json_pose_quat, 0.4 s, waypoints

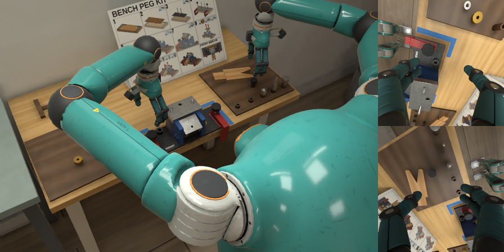R 515 -308 142, 0 0 -100, -93 38 0, 76, tips 0 -47 146, 12 46 147, -12 46 147. L 517 101 119, 1 2 -100, 98 21 2, 86, tips 0 55 146, 12 -49 147, -12 -47 146. Base. Camera -182 425 934, 54 -37 -75, -53 -85 3
{"right": {"position": [0.515, -0.308, 0.142], "rotation": [0.003, 0.558, -0.830, 0.000], "gripper": 0.076, "thumb": [0.000, -0.047, 0.146], "index": [0.012, 0.046, 0.147], "middle": [-0.012, 0.046, 0.147]}, "left": {"position": [0.517, 0.101, 0.119], "rotation": [0.003, -0.629, -0.777, -0.013], "gripper": 0.086, "thumb": [0.000, 0.055, 0.146], "index": [0.012, -0.049, 0.147], "middle": [-0.012, -0.047, 0.146]}, "base": [0.000, 0.000, 0.000]}

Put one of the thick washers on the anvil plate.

{"right": {"position": [0.515, -0.307, 0.142], "gripper": 0.077}, "left": {"position": [0.541, 0.198, 0.078], "rotation": [0.001, -0.544, -0.839, -0.008], "gripper": 0.055, "thumb": [0.000, 0.042, 0.142], "index": [0.012, -0.028, 0.131], "middle": [-0.012, -0.027, 0.131]}}
